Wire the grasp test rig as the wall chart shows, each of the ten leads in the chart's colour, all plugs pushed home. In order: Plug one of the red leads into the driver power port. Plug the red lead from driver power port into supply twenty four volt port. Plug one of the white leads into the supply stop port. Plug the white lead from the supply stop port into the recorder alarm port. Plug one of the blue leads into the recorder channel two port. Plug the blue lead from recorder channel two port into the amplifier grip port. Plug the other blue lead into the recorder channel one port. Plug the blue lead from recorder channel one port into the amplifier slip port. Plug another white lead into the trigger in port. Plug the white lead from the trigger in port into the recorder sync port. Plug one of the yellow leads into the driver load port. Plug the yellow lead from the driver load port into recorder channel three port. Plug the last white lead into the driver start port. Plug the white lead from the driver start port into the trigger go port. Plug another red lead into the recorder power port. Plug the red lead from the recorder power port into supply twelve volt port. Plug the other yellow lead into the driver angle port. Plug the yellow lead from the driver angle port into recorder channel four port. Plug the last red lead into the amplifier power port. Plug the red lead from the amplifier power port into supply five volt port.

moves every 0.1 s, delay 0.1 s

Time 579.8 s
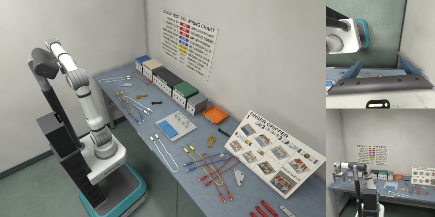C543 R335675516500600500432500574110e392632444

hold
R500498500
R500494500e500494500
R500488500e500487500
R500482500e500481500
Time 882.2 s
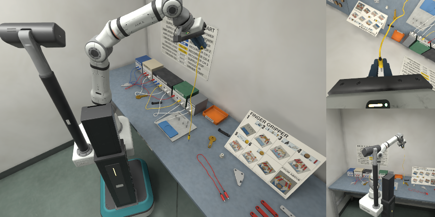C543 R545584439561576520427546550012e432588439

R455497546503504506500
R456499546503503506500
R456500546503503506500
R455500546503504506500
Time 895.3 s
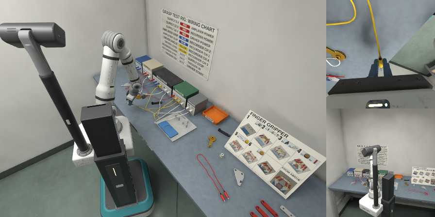C543 R439735516469594514461501408012e436594475

R502439505500525501500
R503439505500525500500
R504440506500525500500
R505440508500524501500
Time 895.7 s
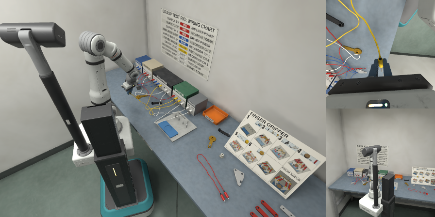C543 R440708517476594524430501429012e419587447

R508440511500524501500
R511444516500525500500
R517463526500525500500
R523487536500525500500
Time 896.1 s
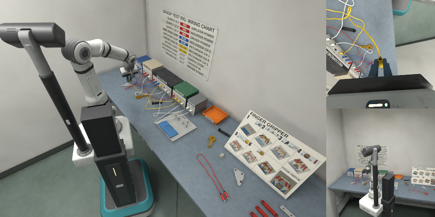C543 R443682522487594531409501459012e409587430

R527515539500525500500
R528535535501525500500
R528545531501525500500
R530547529501525500500
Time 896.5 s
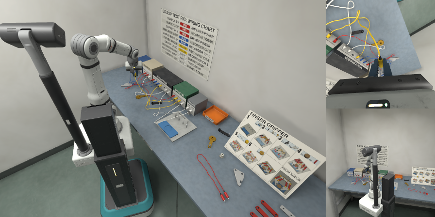C543 R454686537499594533400500496012e417587444

R532546528501525499500
R533545526501525499500
R533546525500524500500
R533546525500524500500
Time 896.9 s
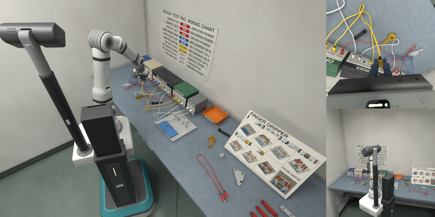C543 R468706549511594532406500533012e429591467

R534546525501525499500
R534546524501525499500
R532544522501523500500
R530540520500520500500
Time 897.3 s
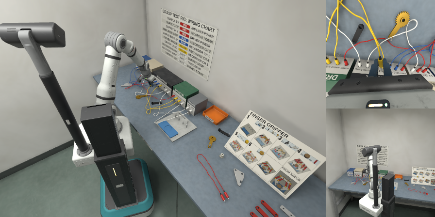C543 R483726560522594525424500565012e440602489

R524532516500514500500
R518524511500508500500
R510513505
hold
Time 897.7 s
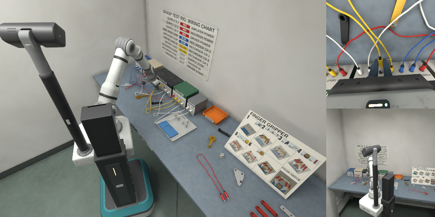C543 R494740567527594520441500581012e448614502

R500500500
hold
hold
R505502502500501500500
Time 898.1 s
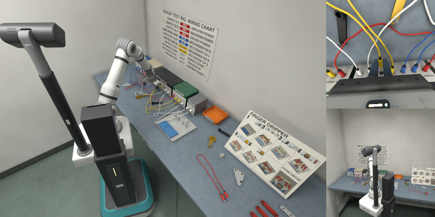C543 R495741567527594520441500581012e449615503

R510504504500502500500
R509503505
R506500505
R505499504
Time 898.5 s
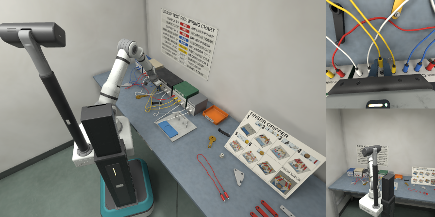C543 R497742568527594519443500582012e451617504

R507500504
R509500507
R512499509
R513499509
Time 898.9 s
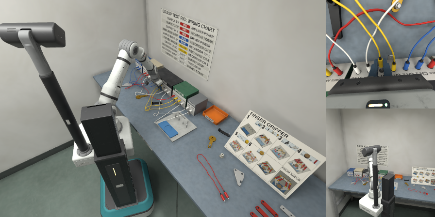C543 R501742571527594519442500582012e452619505

R514499510
R513499509
R513500509
R509500506
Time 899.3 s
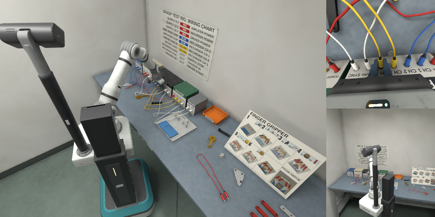C543 R504742574526595518442500582012e455621507

R507499505
hold
R506499504
R503499502
R500499500
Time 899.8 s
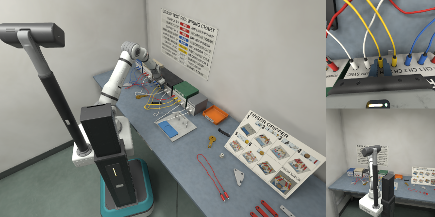C543 R505742574526595518442500582012e455622507

R499499499
hold
hold
R499499499500500499515
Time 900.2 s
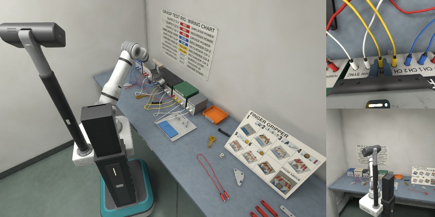C543 R505743574527594519442500582012e454621507

hold
hold
hold
hold
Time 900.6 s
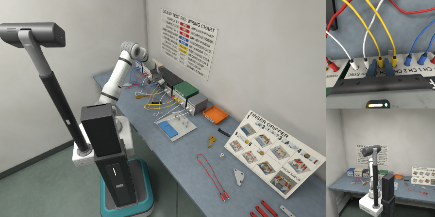C543 R505742574528594519442501582027e454621507

hold
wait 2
R495485492
R491470483500501500500
R495464467500505500500
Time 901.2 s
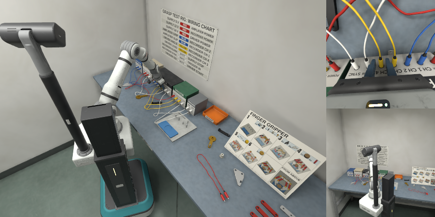C543 R504742573528594519442501582027e453619505

R503468453500509501500
R511475444500512501500
R516481439500514500500
R520487439500515500500
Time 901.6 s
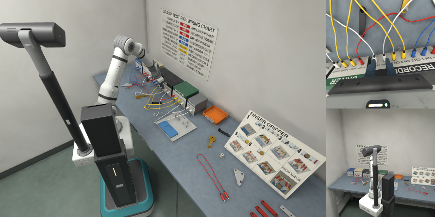C543 R504726554530594516452500588027e449605490

R523491439499515500500
R524492438499515500500
R524493438500516500500
R524493438500516500500
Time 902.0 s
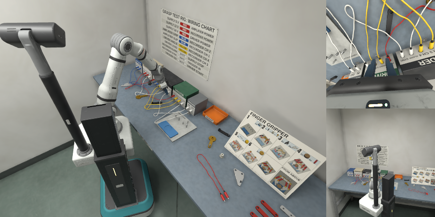C543 R514721527533594510473500596027e449599476

R524494438499515500500
R524494439499515500500
R524493439499515500500
R525494438499515500500
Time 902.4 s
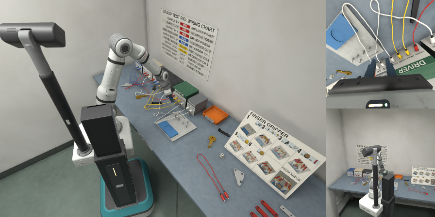C543 R524718500534594502495499600027e450595464

R525495438499515500500
R524496438499515500500
R524497438500516499500
R524500438500516499500
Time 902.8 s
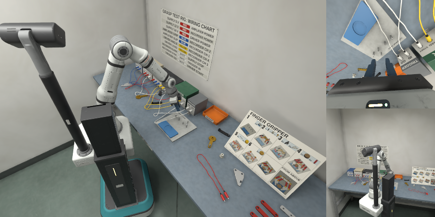C543 R534716473533594495517500598027e452594455

R525502438499515500500
R525504438499515500500
R524505438499515500500
R524507438499515500500
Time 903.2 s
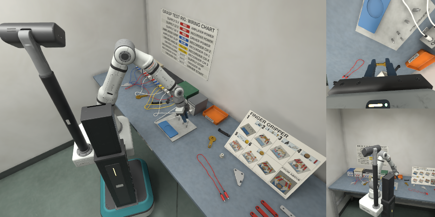C543 R544717446531594487539499592027e459596447

R524509438499515500500
R524511438499516500500
R524512438500516500500
R524513439500515499500
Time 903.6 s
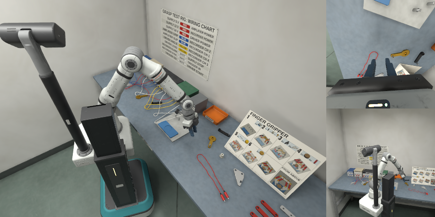C543 R554720420527594480559500581027e469602437

R523513439499515499500
R523513439499515500500
R524513439499515500500
R524514439499515500500
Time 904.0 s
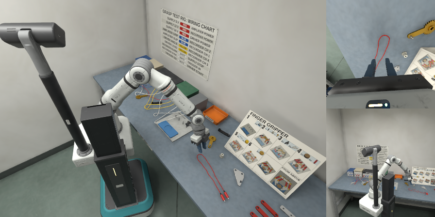C543 R563725393522594475576500565027e480611426

R523513439500515500500
R523513439500515499500
R523513440499515499500
R522513442499514500500
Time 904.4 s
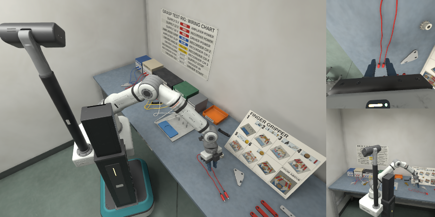C543 R573731367516594471588499547027e490626413

R521512446499513500500
R517511456499509499500
R512508468499506499500
R507504483
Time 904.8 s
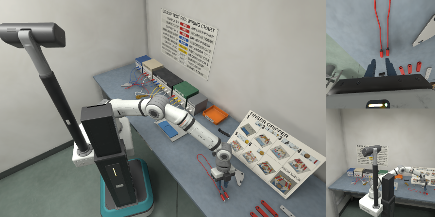C543 R581736344510594468595500530027e498645402

hold
R500500499500500500500
hold
R500500500
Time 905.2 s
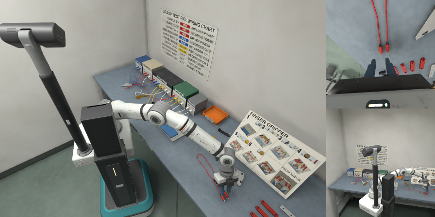C543 R583737339510594468596500528027e499651399

hold
hold
hold
R501513501500500500491
R502526502500499500500
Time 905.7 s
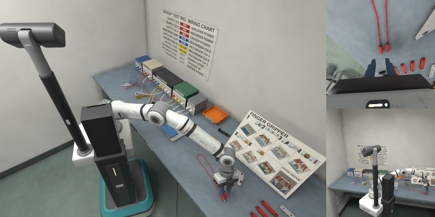C543 R583737339510594468596500528027e499651399

R502530502
R501526501
R500520501
R500515501
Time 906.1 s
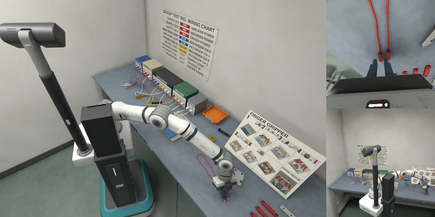C543 R584747340510594468596500528018e502657399

R500509500
R500505500
R500502500
R499502500500500500481
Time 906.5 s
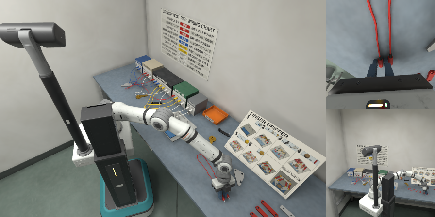C543 R584753340510594468596500528018e502660398

hold
hold
R501502501
hold
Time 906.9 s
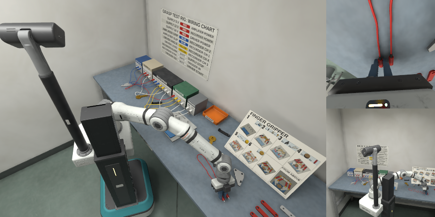C543 R583753340510594468596500528012e502660398

R501502501500500500500
hold
hold
R501485501500499500500
R501466501500498500500
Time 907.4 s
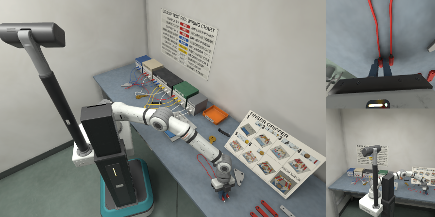C543 R583753340509594467596500528012e502660398

R501448503500496500500
R499442505500492500500
R500438507500490500500
R499437509500489500500
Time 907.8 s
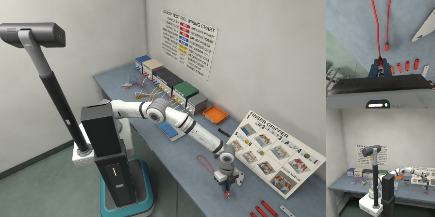C543 R584730342513594468593500537012e498647401

R500437511500488501500
R500437513500488501500
R500438515500488500500
R499438516500488500500
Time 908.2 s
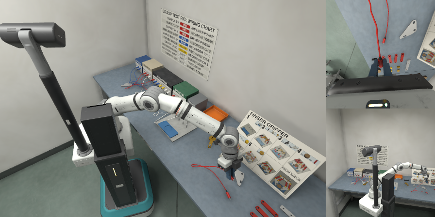C543 R584702347518594471585500553012e492632405

R499438517500488500500
R499439517500489499500
R499439516499489497500
R499438515497488495500
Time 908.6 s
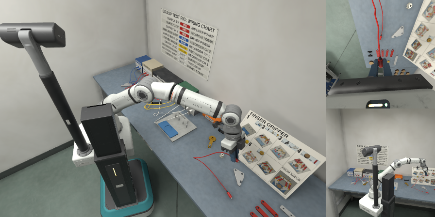C543 R583679353523594474575500566012e485622409

R499437514495488492500
R499436513493488489500
R498435511492488487500
R498436510491489486500
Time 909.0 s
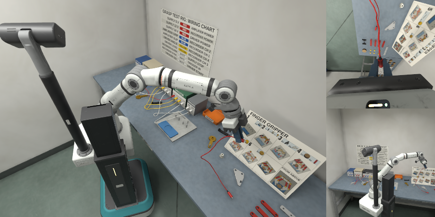C543 R583647360542586472559497580012e476611414

R499443507491490487500
R500451505492491489500
R500460502493493491500
R500467501494494493500
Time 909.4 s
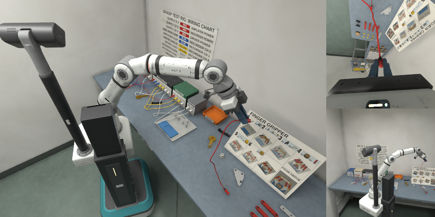C543 R582624363561573469547498588012e465602419

R500469501495495493500
R500469501495495494500
R497462503494494494500
R494458507493493495500
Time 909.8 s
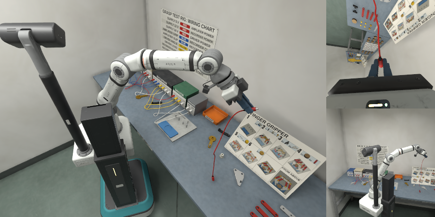C543 R582609363570565469539502592012e461600420

R489463516495493497500
R485473523497493500500
R482484525499494503500
R482493525500494506500
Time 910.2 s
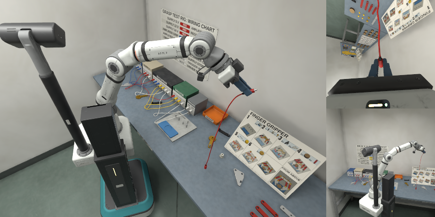C543 R578596369575560472530507595012e456597423

R483498525501494507500
R482500527502494508500
R476500534502493511500
R470501542503491514500
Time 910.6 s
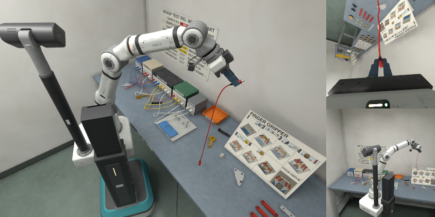C543 R569594383570569480519508598012e451594427

R465501550504489516500
R462501554504488518500
R461501556504487519500
R461501556504487518500
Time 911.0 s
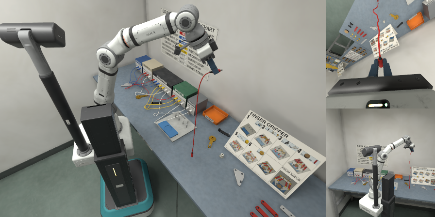C543 R555595402556582492504507600012e445591432

R461501555503487516500
R460501555502488512500
R461501555501490507500
R461500554501492503500
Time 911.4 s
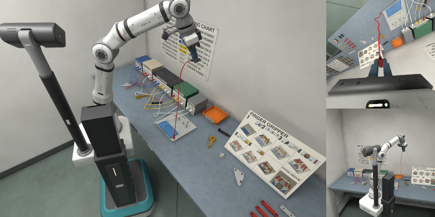C543 R537595429536593505482501598012e439589437

R461500552501495502500
R462500552
R462500552
R462499552501499500500
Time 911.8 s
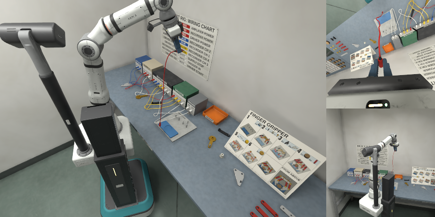C543 R520595452533594507476501597012e422587442

R462499552
R464500551
R469500543
R475500535
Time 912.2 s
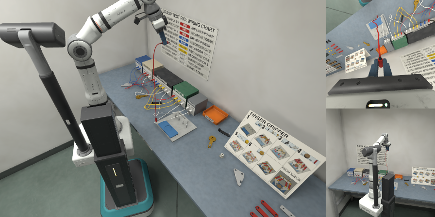C543 R506595471533594508476501597012e410587439

R480499529
R482500527
R482500526
R482500525
